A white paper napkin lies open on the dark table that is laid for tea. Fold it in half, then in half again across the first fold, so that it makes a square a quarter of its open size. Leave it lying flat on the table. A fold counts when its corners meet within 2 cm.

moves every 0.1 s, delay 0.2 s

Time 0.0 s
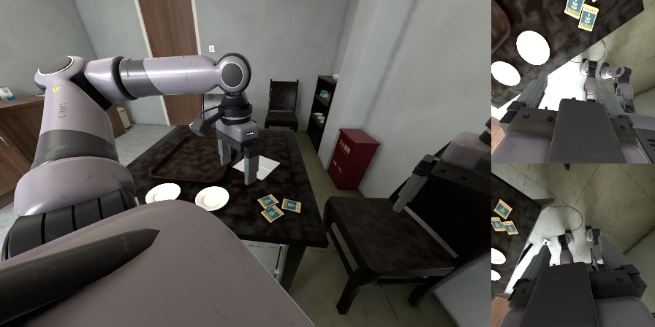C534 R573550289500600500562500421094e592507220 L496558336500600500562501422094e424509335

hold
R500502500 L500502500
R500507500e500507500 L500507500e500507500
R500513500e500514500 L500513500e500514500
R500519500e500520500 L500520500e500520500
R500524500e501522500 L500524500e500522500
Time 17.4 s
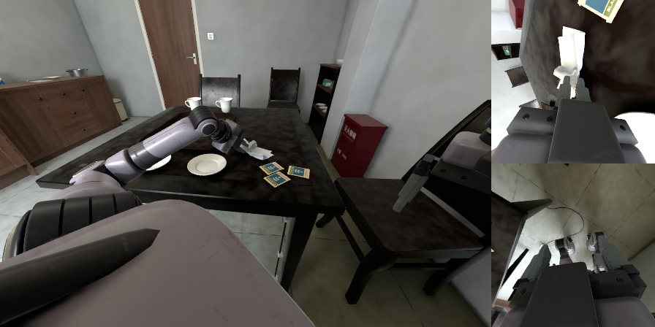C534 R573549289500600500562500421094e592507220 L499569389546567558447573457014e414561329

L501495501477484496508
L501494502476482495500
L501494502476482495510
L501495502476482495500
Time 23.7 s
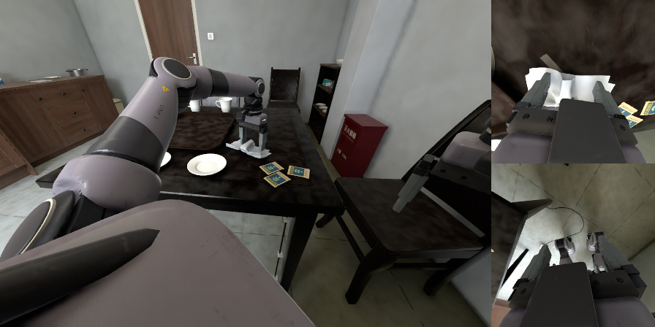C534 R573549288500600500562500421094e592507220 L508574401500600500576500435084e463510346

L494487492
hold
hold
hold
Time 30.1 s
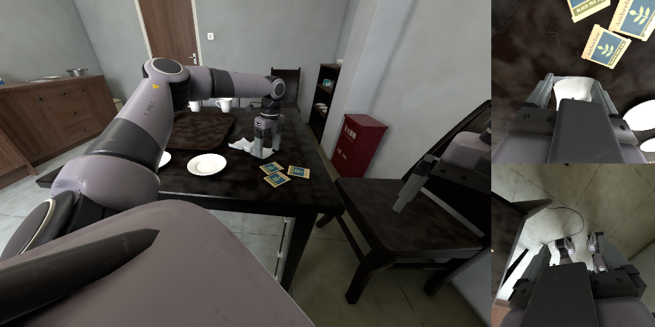C534 R573549288500600500562500421094e592507220 L521571385500600500420500440074e461510346

L477492526500491500488
L472498530499490500500
L471499531500489500489
L471499530500489500500
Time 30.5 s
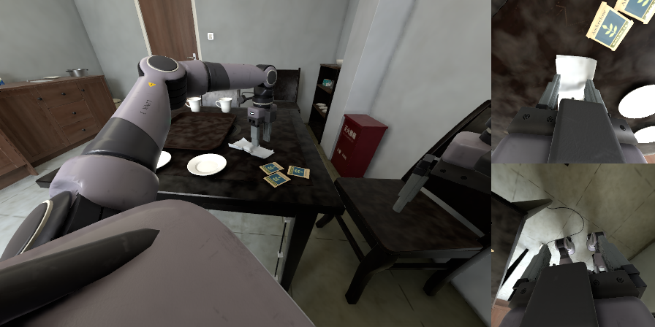C534 R573549288500600500562500421094e592507220 L514566393500600500426500432048e459509345

L472500529500490500490
L474501527500491500500
L477503524501493500493
L482506518501496501500
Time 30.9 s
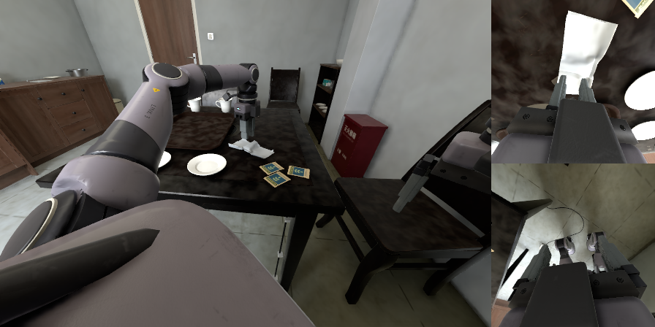C534 R573549288500600500562500421094e592507220 L502565405500600499438499422027e459512346

L486508513
L492506507
L497502503
L500500501500500500500
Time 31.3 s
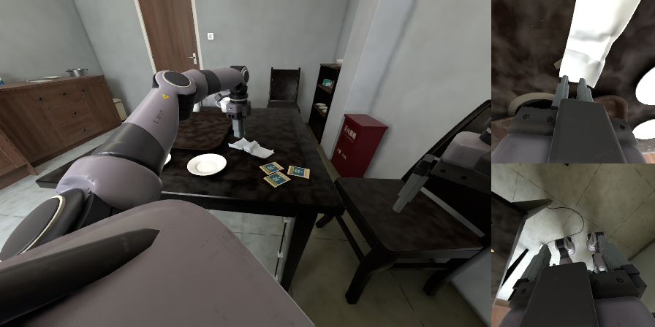C534 R573549288500600500562500421094e592507220 L495568412500600500442499419020e462516348

hold
hold
L503499501497495491505
L506498502495489483510
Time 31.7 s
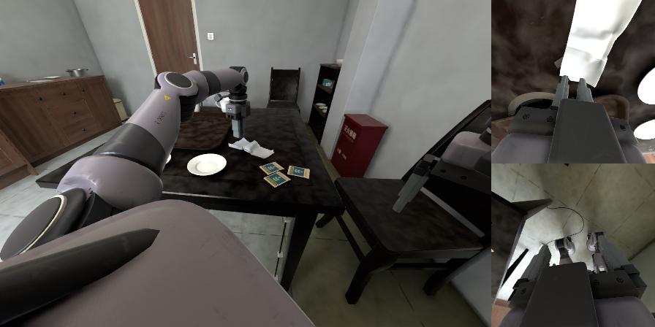C534 R573549288500600500562500421094e592507220 L495568412500600499442499419020e463516348

L505498503494486479500
L507497502494486479510
L507497502494486479500
L507498502494486479505
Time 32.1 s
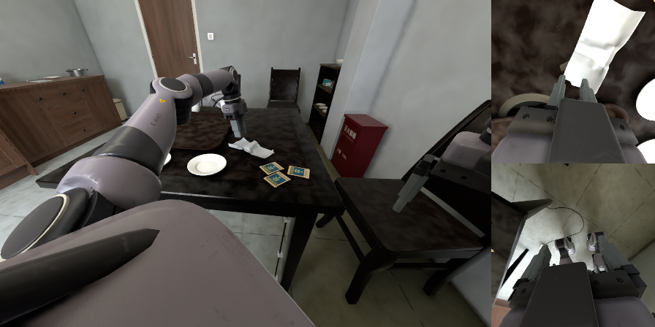C534 R573549288500600500562500421094e592507220 L497567413523597494455506411035e459519348

L507498502493486479500
L507497502493486479505
L507497502494486479500
L506497503494486478505
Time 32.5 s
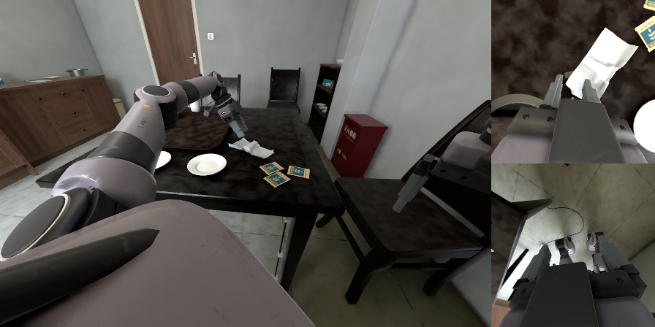C534 R573549288500600500562500421094e592507220 L500566414552585494476507403045e450523348

L506497503494486478500
L506498502494487480500
L504499501496492487500
hold
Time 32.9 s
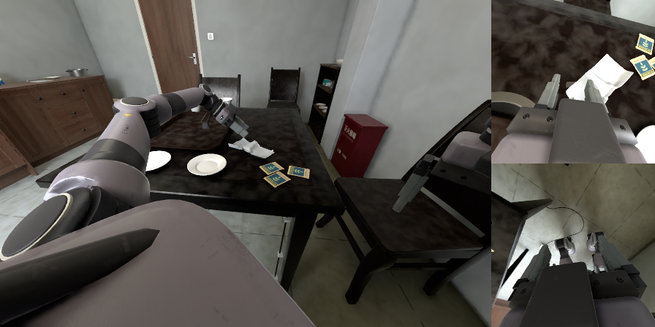C534 R573549288500600500562500421094e592507220 L502565415576564501499502400050e438528347

hold
hold
L498500493496493509500
L496499487492486517500e482490491
